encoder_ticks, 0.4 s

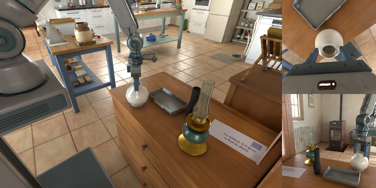R joints -5 48 -18 114 36 24 -1, 505 -79 122, 0 1 -100, -64 -76 0, 72. Torso joints 590. Camera 95 -625 533, 51 64 -57, 77 -63 -1
1995,2590,1841,3350,2458,2317,2032,72,590

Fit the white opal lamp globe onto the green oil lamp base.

1993,2586,1839,3352,2456,2319,2034,41,590
